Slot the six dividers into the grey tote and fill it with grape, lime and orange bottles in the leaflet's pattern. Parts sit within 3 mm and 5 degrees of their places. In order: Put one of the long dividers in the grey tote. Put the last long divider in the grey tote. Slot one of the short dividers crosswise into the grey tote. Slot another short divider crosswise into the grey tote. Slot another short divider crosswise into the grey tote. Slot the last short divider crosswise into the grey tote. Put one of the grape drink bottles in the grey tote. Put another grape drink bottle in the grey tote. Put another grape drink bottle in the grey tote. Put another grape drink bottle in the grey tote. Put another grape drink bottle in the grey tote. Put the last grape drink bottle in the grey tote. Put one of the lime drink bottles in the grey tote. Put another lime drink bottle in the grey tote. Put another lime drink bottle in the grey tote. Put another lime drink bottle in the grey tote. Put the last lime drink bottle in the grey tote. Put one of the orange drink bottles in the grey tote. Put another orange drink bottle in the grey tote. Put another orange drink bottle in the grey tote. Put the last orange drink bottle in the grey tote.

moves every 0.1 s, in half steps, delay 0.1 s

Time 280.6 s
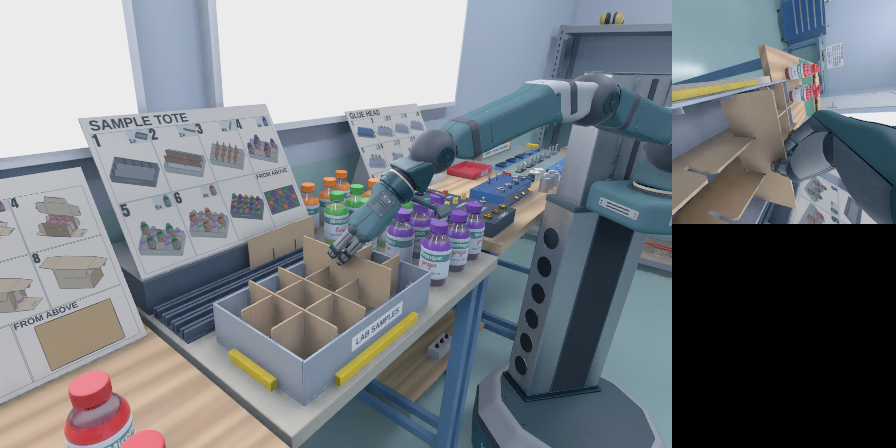C522 R505582411450582529449500414000t515540624i521554626m504552625e623517455

R500512500
R500512500
R500512500
R500510500
R501510502
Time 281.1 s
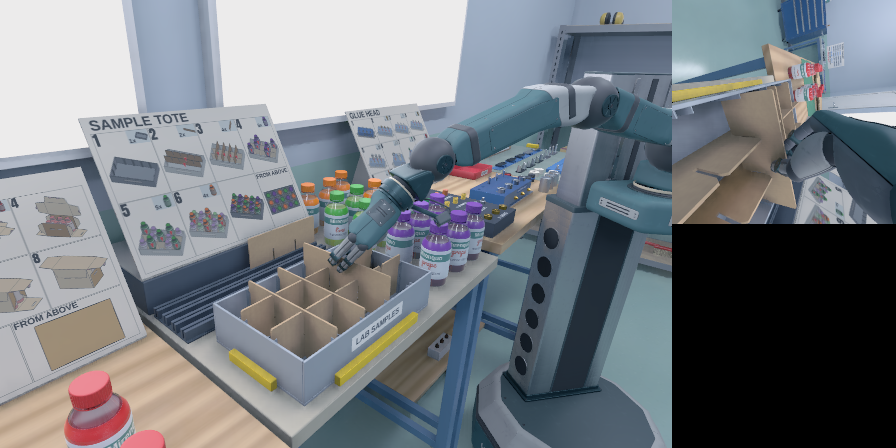C522 R505585411451582529449500414000t515540624i521554626m504552625e622518455

R503510501
R500510500
R500510500
R500510500
R503512501
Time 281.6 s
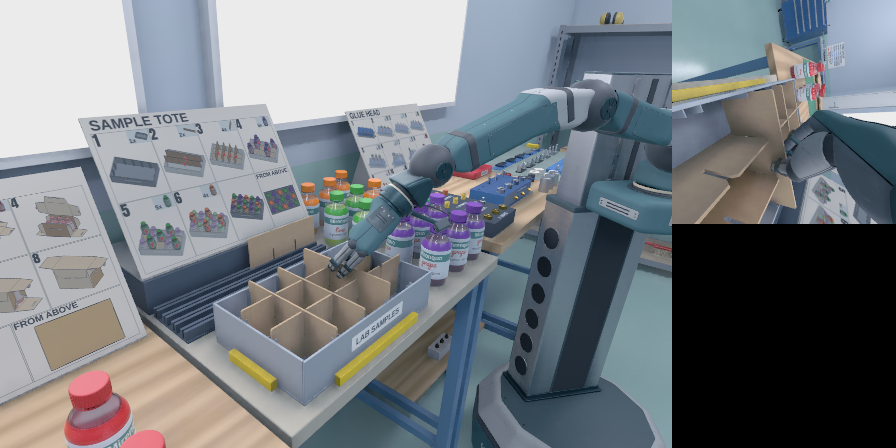C522 R505588412451582529449500414000t515540624i521554626m504552625e622519455

R502512499
R500510500
R500510500
R501508502
R501506502
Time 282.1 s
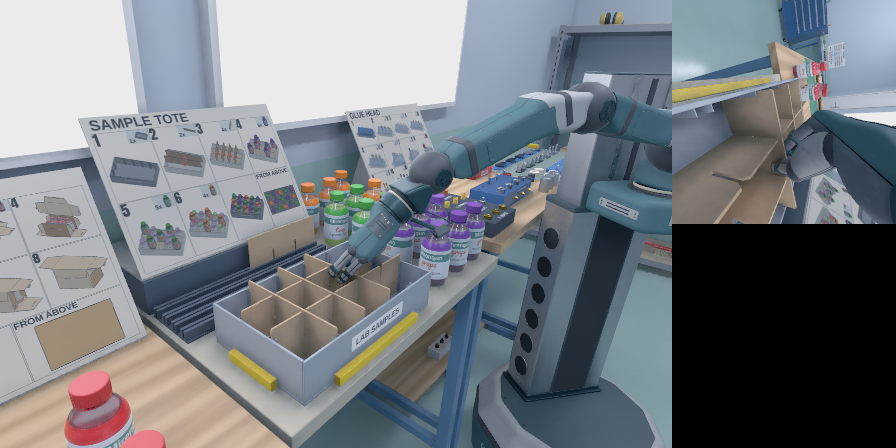C522 R505591412451582529449500414000t515540624i521554626m504552625e622521455

R500504500
R500506500
R502508499
hold
R500500500
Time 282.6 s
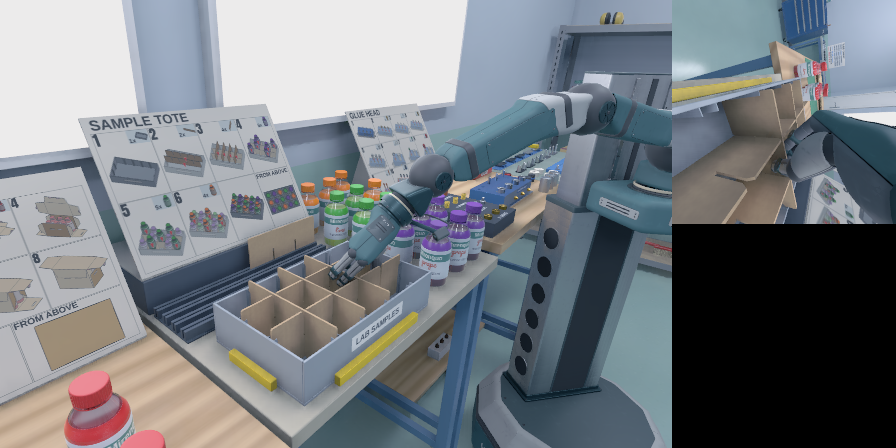C522 R505592412450582529449500414000t515540624i521554626m504552625e621521455

hold
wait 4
Rt502510496i500493497m500496498
Rt501502499i500498499m500499499
Rt500498500i500502500m500502500
Rt500497500i499504500m500504500
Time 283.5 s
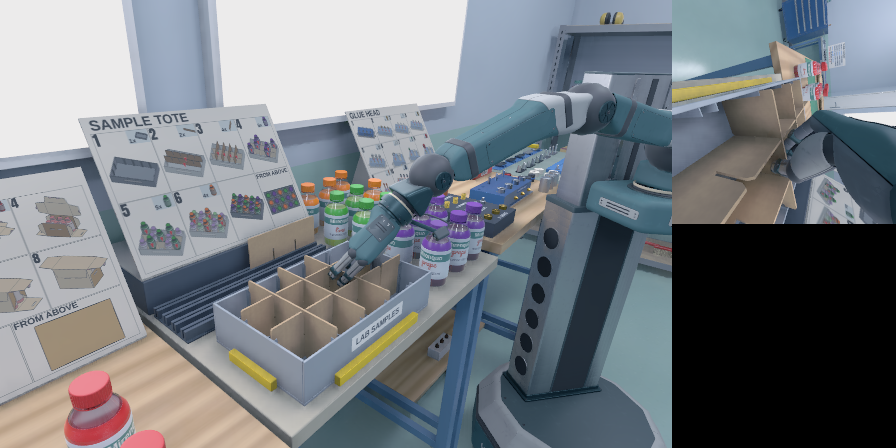C522 R505592412451582529449500414000t515539624i521554626m504553625e621521455

Rt500494500i500507500m500507500
Rt500494500m500506500
Rt500497500i500503500
hold
hold
Ri500499500
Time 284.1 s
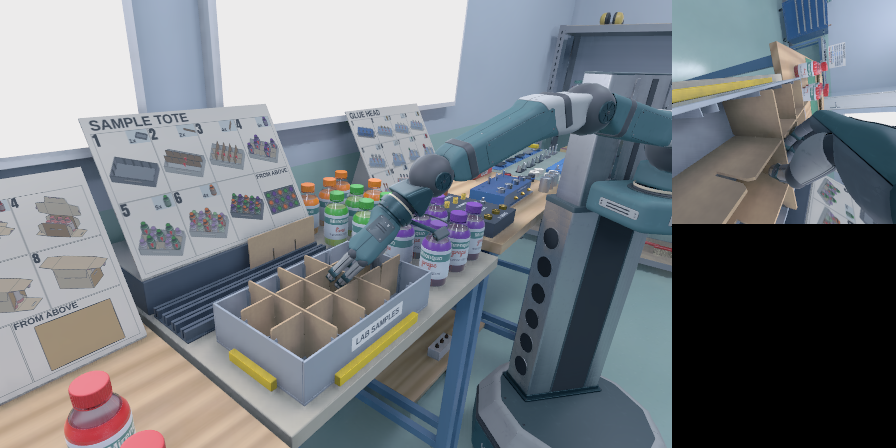C522 R505592412451582529449500414012t515533624i521561626m504560625e621521455

hold
R500496500
R500492500
R500484500
R501480502
R501480502
R500480500
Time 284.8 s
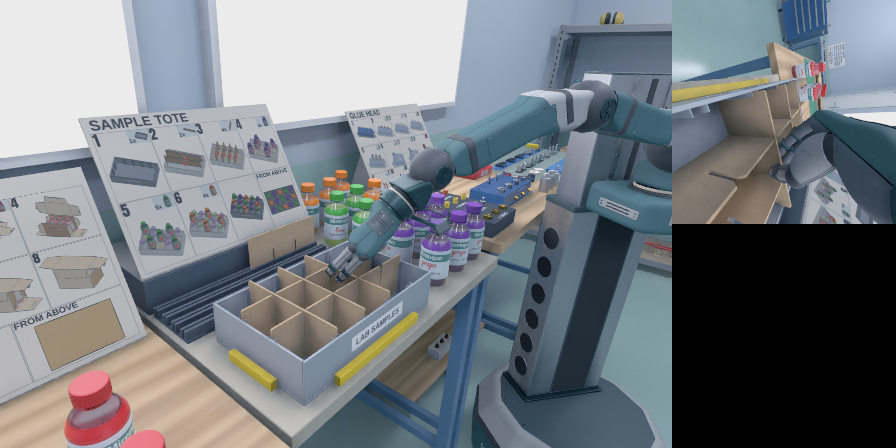C522 R505589412451582529449500414012t515533624i521560626m504560625e622520455

R500476500500500500500
R501472502
R501462502
R500454500
R500446500
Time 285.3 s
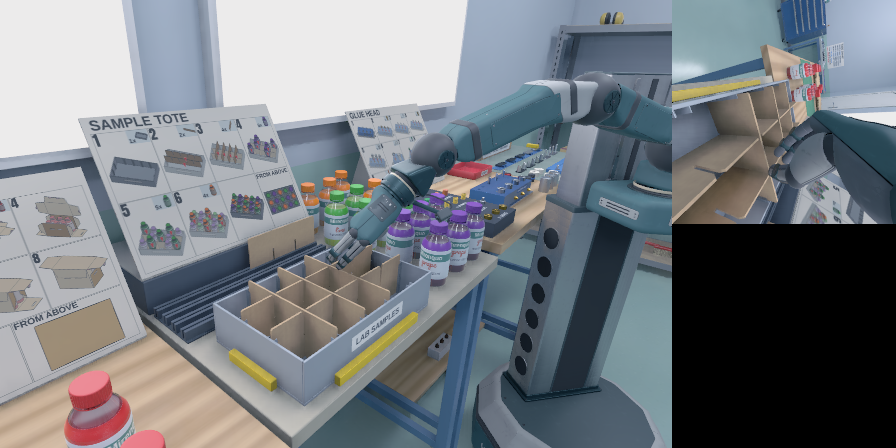C522 R505582412451582529449500414012t515533624i521560626m504560625e623516456

R500446500
R500448500
R501454502
R501466502
R500478500
